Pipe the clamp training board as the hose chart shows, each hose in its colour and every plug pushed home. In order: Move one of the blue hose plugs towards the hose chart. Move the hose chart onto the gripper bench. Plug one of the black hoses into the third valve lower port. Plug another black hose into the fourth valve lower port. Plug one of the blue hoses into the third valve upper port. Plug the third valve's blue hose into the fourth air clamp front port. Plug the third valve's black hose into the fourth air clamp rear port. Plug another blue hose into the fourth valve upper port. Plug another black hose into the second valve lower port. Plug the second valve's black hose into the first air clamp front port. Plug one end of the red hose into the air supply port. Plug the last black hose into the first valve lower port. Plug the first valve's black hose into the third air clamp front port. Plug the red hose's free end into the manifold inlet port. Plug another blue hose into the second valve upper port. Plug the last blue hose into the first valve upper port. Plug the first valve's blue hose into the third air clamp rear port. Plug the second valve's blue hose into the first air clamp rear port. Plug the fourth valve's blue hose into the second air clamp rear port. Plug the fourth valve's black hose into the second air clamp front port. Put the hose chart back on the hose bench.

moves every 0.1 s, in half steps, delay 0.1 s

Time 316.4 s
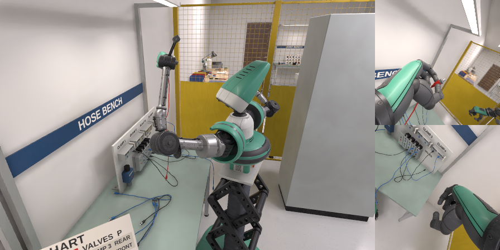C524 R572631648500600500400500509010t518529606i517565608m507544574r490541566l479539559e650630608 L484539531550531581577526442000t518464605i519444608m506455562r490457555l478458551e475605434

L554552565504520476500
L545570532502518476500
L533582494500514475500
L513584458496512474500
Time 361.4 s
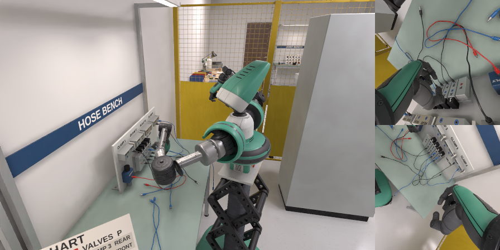C524 R551616608527595516405529490010t518529606i517565608m507544574r490541566l479539559e618613628 L452668532428558538432431476010t517471606i518435608m506456574r490460566l479461559e475634430

R435506374500474485500e381446515 L514406452517448467500
R435524376495472488500e386456504 L513408450517448467500
R436538380492472492500 L511414447516448469500
R438552387489474495500 L510416445516450469500
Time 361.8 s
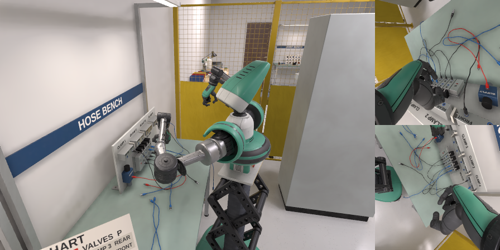C524 R538618583534592522412539473010t518529606i517565608m507544574r490541566l479539559e594604630 L456650522433571520432452444010t517471606i518435608m506456574r490460566l479461559e479627422

R445566393486476497500 L509418440514450469500
R450582403484480500500 L504422437514448469500
R454596412481482503500 L499426438514448470500
R458604421478484505500e453538496 L496434433514448470500
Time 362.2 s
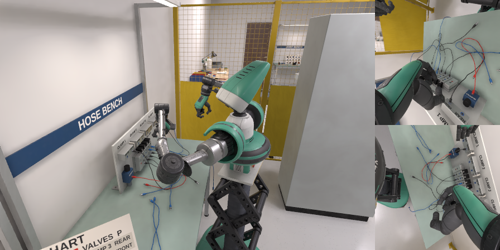C524 R528630564533592521418539458010t518529606i517565608m507544574r490541566l479539559e579604628 L457636511443582508446470421010t517471606i518435608m506456574r490460566l479461559e483623416

R461608428476486504500 L495440429514448470500
R463610435476490504500 L495450422514446470500
R464614437476492506500 L494458420513446472500
R469620443475494508500 L490470417513446474500
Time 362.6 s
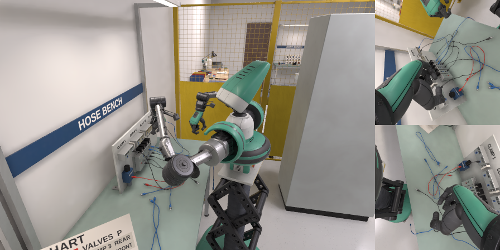C524 R519655547530595509423530443010t518529606i517565608m507544574r490541566l479539559e567616626 L457623494462593498479489403010t517471606i518435608m506456574r490460566l479461559e494619406

R474624448473496508500e492574500 L487480412513448474500
R478628455471500507500e499576496 L484492407513446474500
R477632459471502507500e505582495 L480504400510446476500
R480636464471504507500e512590493 L477516395510444478500
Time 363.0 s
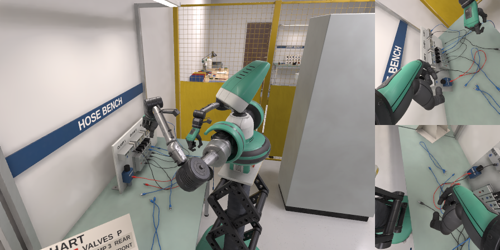C524 R514680535527596492424516437010t518529606i517565608m507544574r490541566l479539559e565632625 L455619475482598496516499401010t517471606i518435608m506456574r490460566l479461559e510617397

R481638470469506507500e523590491 L474526390510444478500
R487630478474508506500e524580487 L478532393507452481500e574498478
R491614487480506505500e520564487 L482532402505464487500
R495592495489504503500 L485528420502478492500
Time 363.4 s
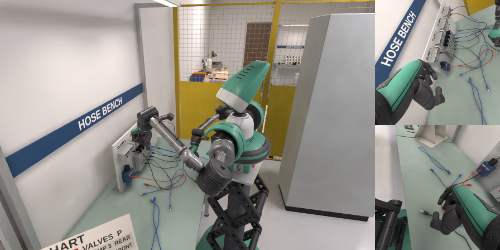C524 R510706528524593473421503438010t518529606i517565608m507544574r490541566l479539559e567648622 L450625454497600499550500413010t517471606i518435608m506456574r490460566l479461559e525616392

R498570500 L489520439
R497542503 L492512465
L497506487
R499504504
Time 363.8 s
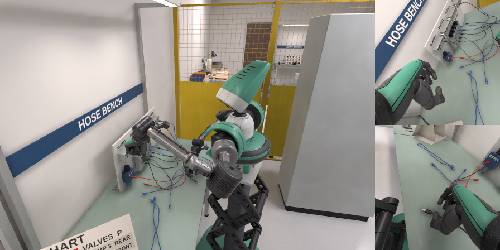C524 R509718527523593470421500439010t518529606i517565608m507544574r490541566l479539559e568652621 L448629443500600499556500417010t517471606i518435608m506456574r490460566l479461559e529616391

L500498500
hold
hold
R500500500
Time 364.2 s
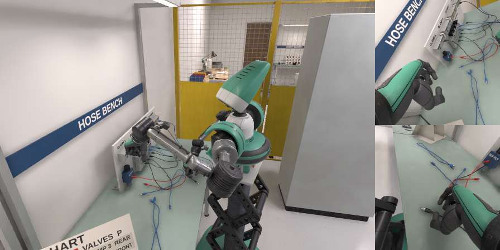C524 R509718527522593470421500439010t518529606i517565608m507544574r490541566l479539559e568652621 L448629443500600499556500417010t517471606i518435608m506456574r490460566l479461559e529616391

hold
R506510493
R510520484
R516528477
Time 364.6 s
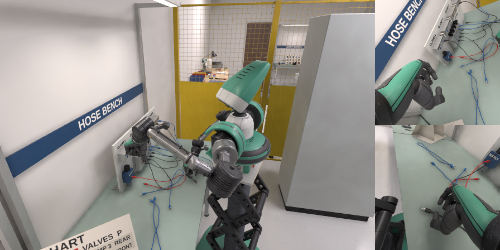C524 R510719526522593470421500439010t518529606i517565608m507544574r490541566l479539559e568654620 L448629443500600499556499417010t517471606i518435608m506456574r490460566l479461559e529616391

R516528477
R514530487
R507528496500502502500
R502522500
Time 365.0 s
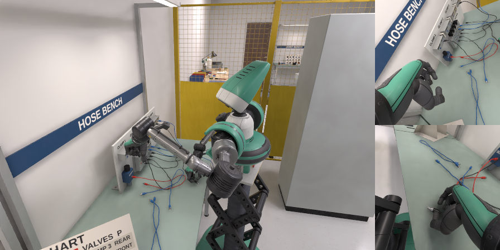C524 R513725523522593470421500439010t518529606i517565608m507544574r490541566l479539559e569658618 L448629443500600499556499417010t517471606i518435608m506456574r490460566l479461559e529616391

R500512500
R500506500
Rt500501500i500499500
Rt500504500i501495500
